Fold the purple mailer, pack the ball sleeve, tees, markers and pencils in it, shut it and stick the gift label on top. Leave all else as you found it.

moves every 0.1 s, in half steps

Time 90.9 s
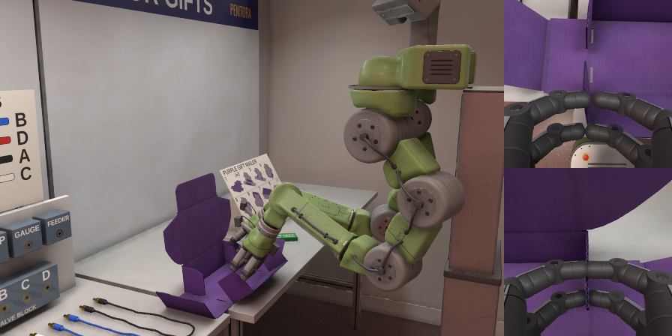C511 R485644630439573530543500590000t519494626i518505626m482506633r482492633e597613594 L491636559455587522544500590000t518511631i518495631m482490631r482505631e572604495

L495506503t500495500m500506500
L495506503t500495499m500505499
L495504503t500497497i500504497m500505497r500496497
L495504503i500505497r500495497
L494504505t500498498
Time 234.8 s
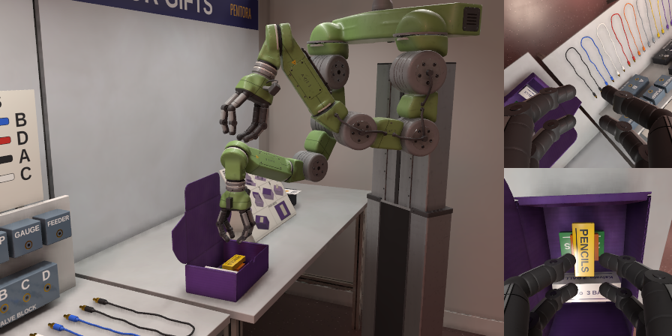C511 R485629611499600499591500460024t518480647i518520647m482520646r482480647e547582656 L489540549459588478422453458026t519521647i518479647m482479646r482521646e566541572

B500513480
B500521469
B501529459
B501535450
B502540442
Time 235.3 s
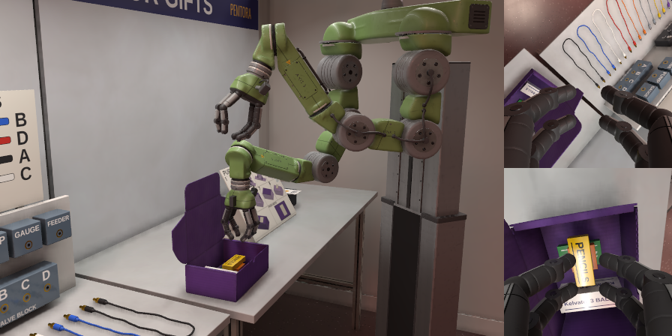C511 R490628615499600499585501447024t518480647i518520647m482520646r482480647e555582651 L484540553456588484417453470026t519521647i518479647m482479646r482521646e564541566

B502544435
B503549429
B503552424
B503554421
B503555418
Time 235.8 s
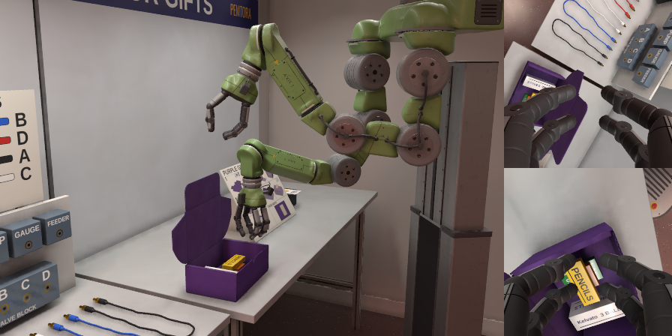C511 R499629621499600500567500426024t518480647i518520647m482520646r482480647e571582639 L477540563453588496412453494026t519521647i518479647m482479646r482521646e557541554

B503555418
B504554420
B504554422
B503551426
B502547431
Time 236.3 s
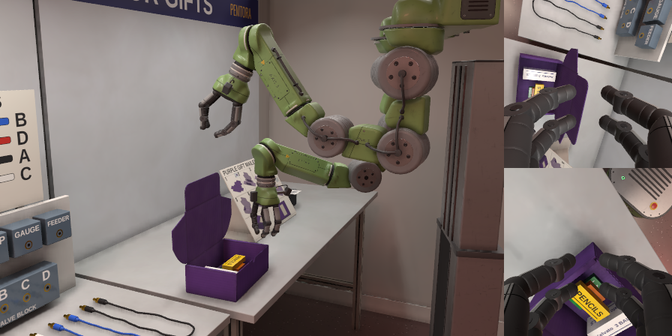C511 R509629624499600500543501410024t518480647i518520647m482520646r482480647e585582621 L472540575454588510414453519026t519521647i518479647m482479646r482521646e547541543

B502542438
B501536446
B501530455
B500524464
B500518474
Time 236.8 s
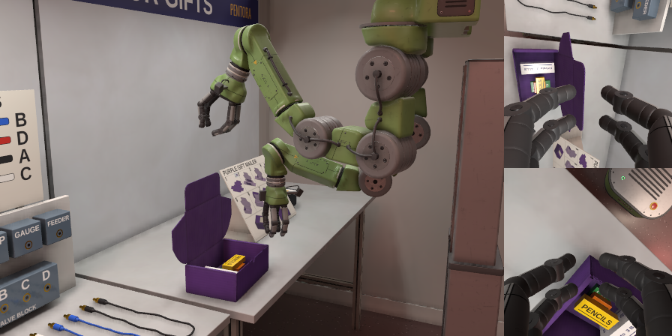C511 R517628625499600500527501404024t518480647i518520647m482520646r482480647e590582607 L471540583457588518418453534026t519521647i518479647m482479646r482521646e539541539

B500510485
hold
hold
hold
hold
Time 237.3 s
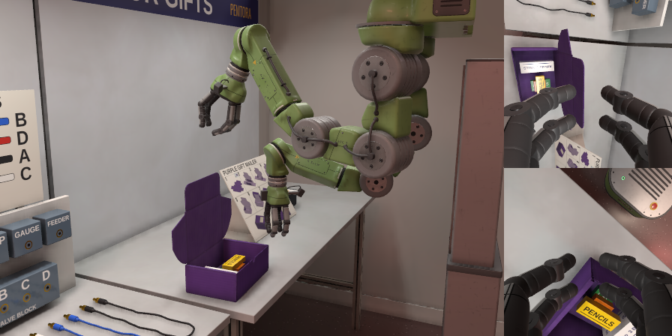C511 R518629626499600500525500403024t518480647i518520647m482520646r482480647e591582605 L471540584457588518419453535026t519521647i518479647m482479646r482521646e537541538

hold
hold
hold
hold
hold
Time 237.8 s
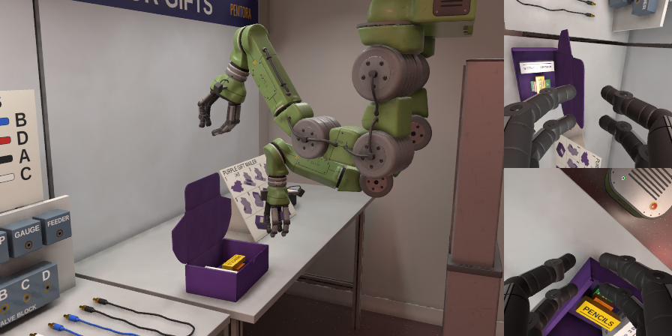C511 R517629625499600500525501403024t518480647i518520647m482520646r482480647e591582605 L471540584457588518419453535026t519521647i518479647m482479646r482521646e537541538

hold
hold
hold
L503500497
Re498504501 L503506497e498506501
Re496510501 L502512499e498514501
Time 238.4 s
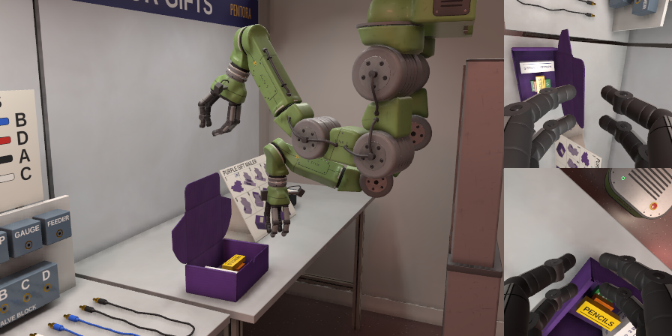C511 R517629625499600500525501403024t518480647i518520647m482520646r482480647e591582605 L471541584457588518419453535026t519521647i518479647m482479646r482521646e537542538

R502496499e493514502 L502518501e498520501
Re493518502 L502522501e498524501
Re491520503 L502528499e498530501
Re491520503 L501532496e498534501
Re491516503 L501534496e498536499
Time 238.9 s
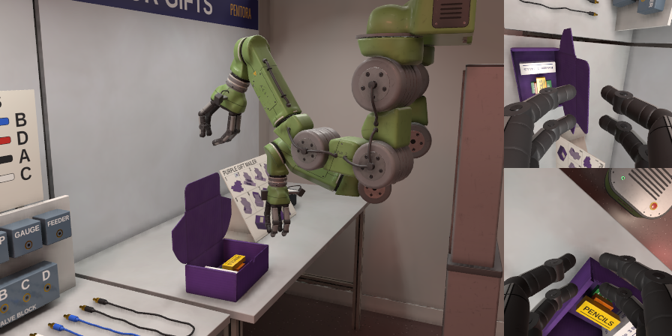C511 R518628625499600500525501403024t518480647i518520647m482520646r482480647e590587606 L471547584457588518419453535026t519521647i518479647m482479646r482521646e537549538

Re491512503 L502528499e498528499
Re493508502 L502518499e499520502
Re493506502 L502512499e498512501
Re495504503 L502508499e498510501
Re495502503 L502506499e498506501
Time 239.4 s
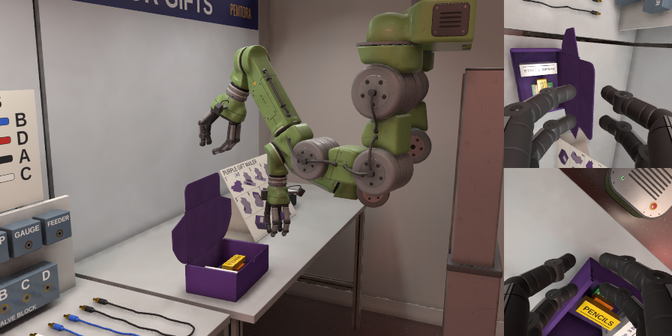C511 R518628625499600500525501403024t518480647i518520647m482520646r482480647e589590606 L471553584457588518419453535026t519521647i518479647m482479646r482521646e537554538

Re496502501 Le498502501
hold
hold
Re496500501 Le498502501
L502502499
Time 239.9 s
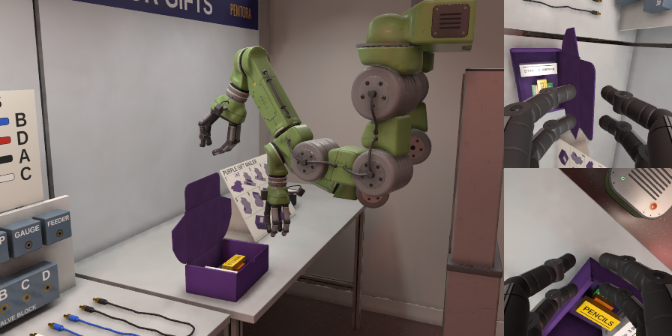C511 R518628625499600500525501403024t518480647i518520647m482520646r482480647e589590606 L471554584457588518419453535026t519521647i518479647m482479646r482521646e537555538

hold
hold
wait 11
R481476523493484504500 L486496519
R456452550483466509500e474488517 L470494543e474480530
R438438567477454514500e467486528 L457492560e468472538
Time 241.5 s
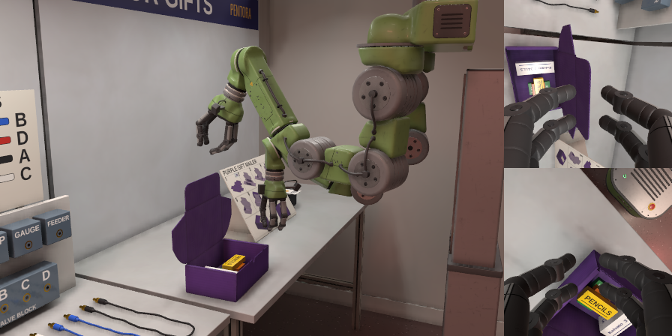C511 R513623630496600494537496407024t518480647i518520647m482520646r482480647e584588609 L468553588457589518419453535026t519521647i518479647m482479646r482521646e534553541

R431432578476448516500e461480534 L453494567e462474545
R428426581476446516500 L456492564
R431424580476446518500 L466492552
R434424576478446525500 L481492528
R437426573481450530500
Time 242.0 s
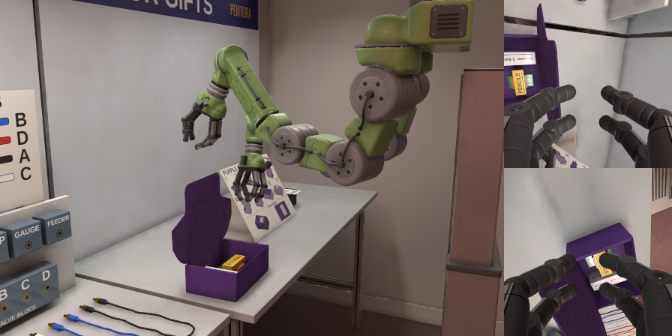C511 R493605650488594468577488437024t518480647i518520647m482520646r482480647e563570630 L457552603458589518418454535026t519521647i518479647m482479646r482521646e526547551

R441430566485456531500
R451442554488464528500
R472466531493478517500
R491488510
R501500496501500502500
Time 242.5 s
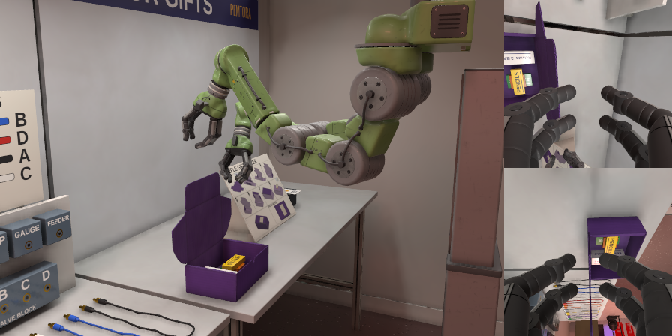C511 R482593662483587454592497461024t518480647i518520647m482520646r482480647e553555644 L457552603457588518419453535026t519521647i518479647m482479646r482521646e526548551

R502498494
hold
hold
hold
R502500494
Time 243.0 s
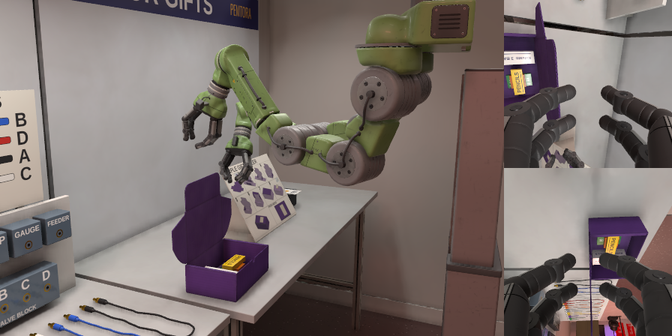C511 R482594661482587455592498461024t518480647i518520647m482520646r482480647e553556643 L457552602457588518419453535026t519521647i518479647m482479646r482521646e526548551

hold
hold
R504498495
hold
hold
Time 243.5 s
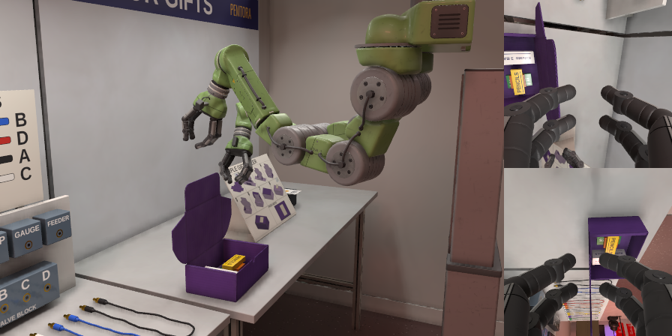C511 R482594661482587455592498461024t518480647i518520647m482520646r482480647e553557643 L457552602457588518419453535026t519521647i518479647m482479646r482521646e526548551

R502502499 L501502498
R502514499e497512503 L501514498e498516501
R501528496e498528501 L503532497e498532501
R501544496e498540501 L503546497500498500500e498546499
R501550496e498544501 L501550496e498550499
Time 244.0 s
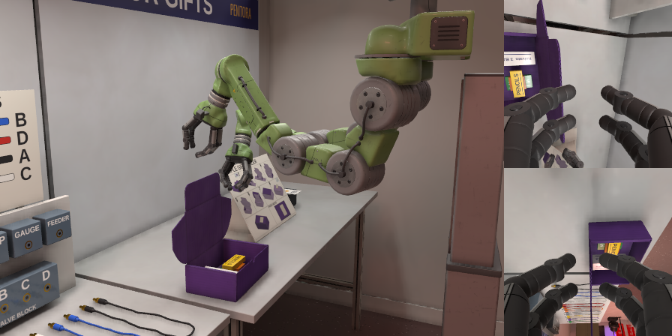C511 R482600661482588455592498461024t518480647i518520647m482520646r482480647e553562643 L457558602457588518419453535026t519521647i518479647m482479646r482521646e527554551

R503546497e498546501 L501548496e498548501
R503542497e498544501 L501544496e498546501
R503540497e497542503 L503540497e496542501
R503540497e497540503 L503540497e496542501
R503534497e497538503 L503536497e495538503
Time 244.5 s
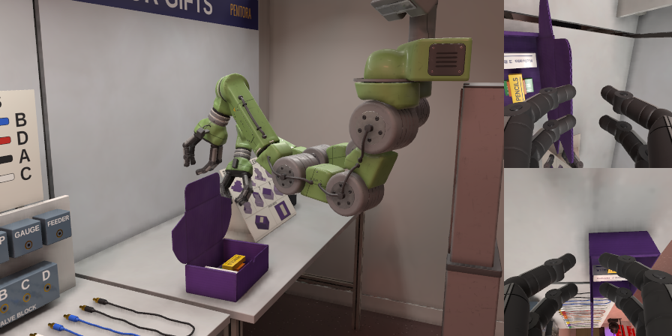C511 R482613661482587455592498461024t518480647i518520647m482520646r482480647e553574643 L457571602457588518419453534026t519521647i518479647m482479646r482521646e527566551

R501522496e495530503 L501522498e495528503
R501506498
hold
hold
hold
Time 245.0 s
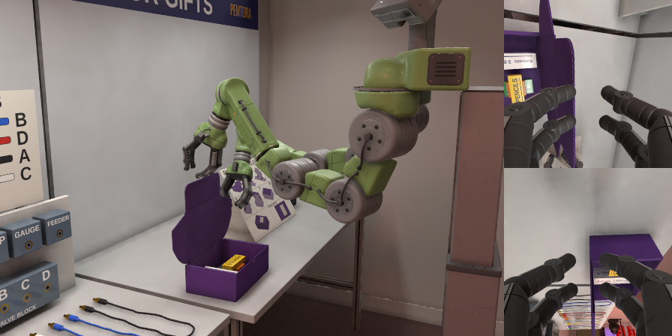C511 R482616661482587455592498461024t518480647i518520647m482520646r482480647e553578643 L457574602457588518419453534026t519521647i518479647m482479646r482521646e526569551

hold
L504522495
L506544493
L509554492
L509548492502502501500t500497500i500503500m500502500r500498500
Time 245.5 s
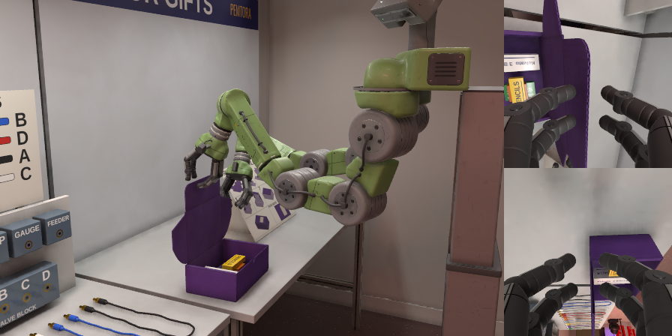C511 R482616661482587455592498461024t518480647i518520647m482520646r482480647e553578643 L458583602457588518419453534026t519521647i518479647m482479646r482521646e528575550

L508530494t500495500i500505500m500504500r500495500
Li500505500
R503498497 Lt500495500i500505500m500504500r500495500
Lt500495500i500505500m500504500r500495500
Lt500495500i500505500m500504500r500495500
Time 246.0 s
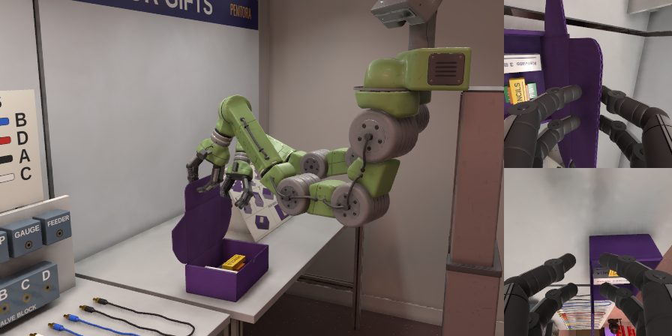C511 R482616661482587455592498461024t518480647i518520647m482520646r482480647e553578643 L459585602457588519419453535011t519513647i518486647m482484646r482514647e529579548

Lt500495500i500506500m500504500r500495500
L501498496t500495500i500506500m500504500r500495500
Lt500495500i500506500m500504500r500495500
Lt499500500i500501499m500504500r500495500
Lt500501499i500501499m500504500r500499500
Lm500504500
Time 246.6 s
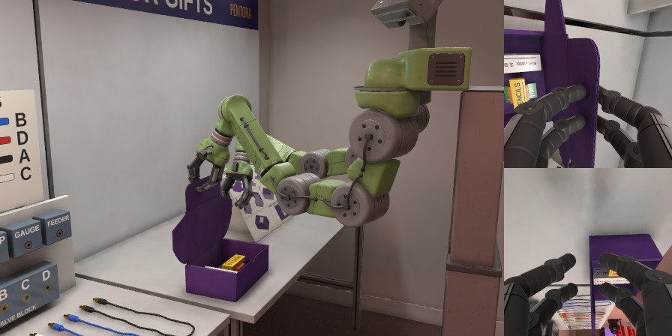C511 R482616661482587455592498461024t518480647i518520647m482520646r482480647e553578643 L459585602457588519419453535004t518510647i518490647m482490647r482509647e529579548

Lt500496499i500506498m500503499r500495498
Lt500489496i500515493m500511494r500485493
Lt500483492i500522488m500520489r500476487
Lt500483491i500525486m500523487r500474486
L501498496500500500500t500484492r500476487
Li500524487
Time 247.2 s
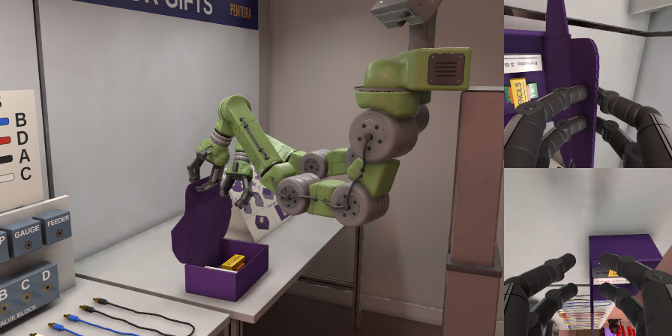C511 R482616661482587455592498461024t518480647i518520647m482520646r482480647e553578643 L459585602457588519419453535000t518507646i518492646m482492645r482507646e529579548

hold
L508498494504500507500
L517500491508500517500
L527504487512500524500
L534508483514500529500
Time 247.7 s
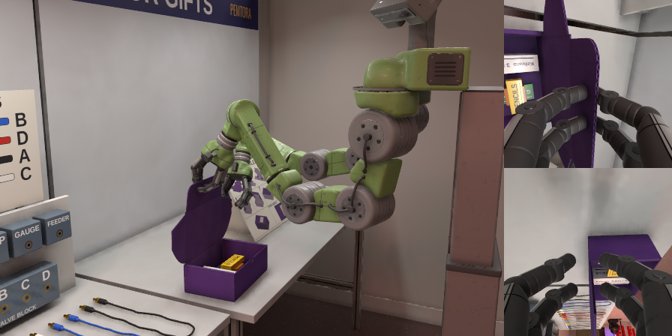C511 R482616661482587455592498461024t518480647i518520647m482520646r482480647e553578643 L461586600449583522424444532000t518507646i518492646m482492645r482507646e534585545

L537516480514500536500
L537524480517500541500
L537536482519500543500
L532548482520500546500
L525560485522500546500i500522488m500520489
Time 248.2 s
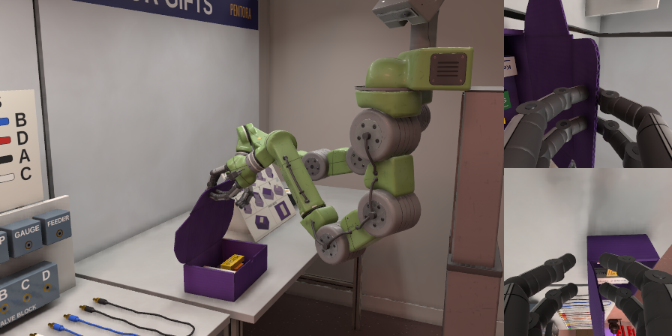C511 R483615661482587455592498461024t518480647i518520647m482520646r482480647e553578643 L471589596422554533451416521000t518507646i518493645m482494645r482507646e554607530

L519568487523498549500
L511570491523498550500
L506570495523500550500i500523487m500521488
L500564500522502546500
L497556503518502539500
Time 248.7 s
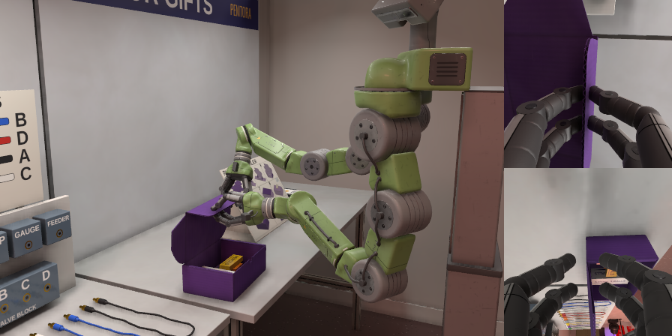C511 R482616661482588455592498461024t518480647i518520647m482520646r482480647e553578643 L473603595408508538493400502000t518506645i518493646m482492646r482505645e571618508

L496542505510502524500t500486493i500525486m500523487r500479489
L497524503500502506500
L501494496493500488500
L508476494489500474500
L509480497490500478500t500488494i500526485m500525486r500480490
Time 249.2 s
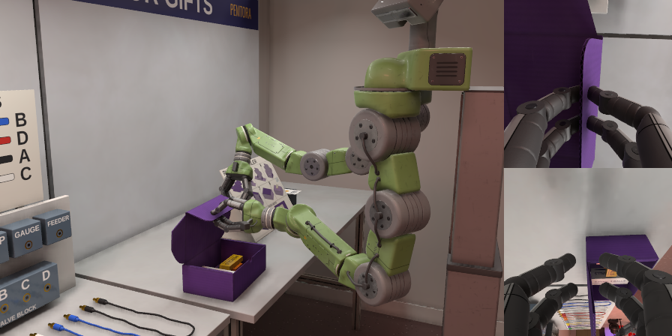C511 R482616661482587455592498461024t518480647i518520647m482520646r482480647e553578643 L473604595408505539495400501000t518505645i518492647m482492646r482505645e571618507

hold
hold
hold
L496474499488498476500
L492448500479498452500t500491496i500520489m500519490r500485493
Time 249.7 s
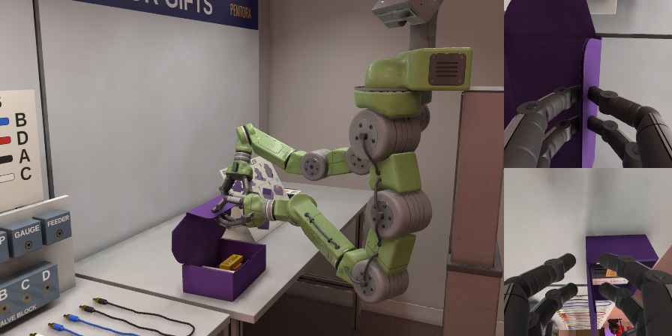C511 R482616661482588455592498461024t518480647i518520647m482520646r482480647e553578643 L473602595409517538485401506000t518505645i518492647m482492646r482505645e569617510

L490440505475502445500t500497499i500507497m500507497r500495498
L487446509477504451500t500501500i500499500m500499500r500501500
L487460509484502464500i500498500m500498500
L491474503488500476500t500501500i500498500m500498500r500501500
L498486499t500502499i500498499m500498499r500501499
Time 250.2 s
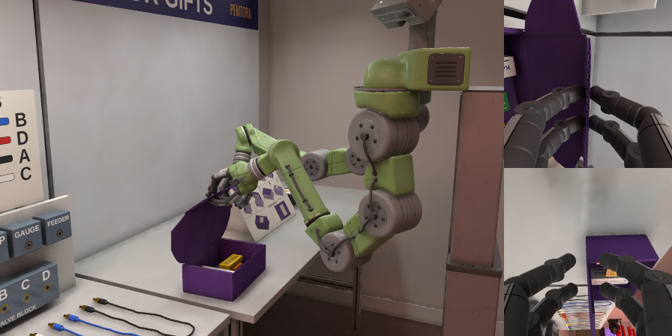C511 R482616661482588455592498461024t518480647i518520647m482520646r482480647e553578643 L470591597423555533450416522002t518508646i518490647m482490646r482507646e554607529

L501494496499500496500t500506500i500494500m500495500r500506500
Lt500511500i500490499m500491500r500511500
L503496497t500509501i500491500r500510501
L515484492t500506501i500495500r500507501
L527472485t500503501r500504501
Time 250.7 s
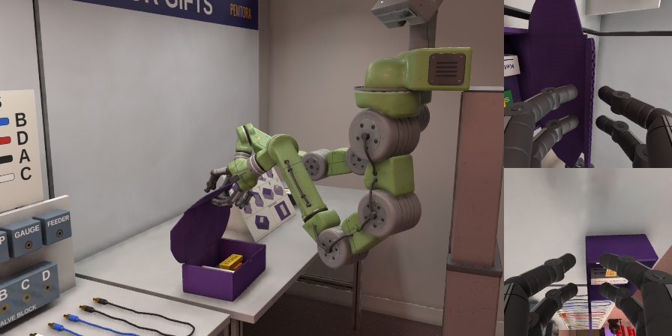C511 R482616661482588455592498461024t518480647i518520647m482520646r482480647e553578643 L471589596424557533448417522022t518518646i518480646m482481646r482518646e554606530

L537466482
L534470477499500498500
L505488454498502485500
L475508428501506469500
L457522406502510457500
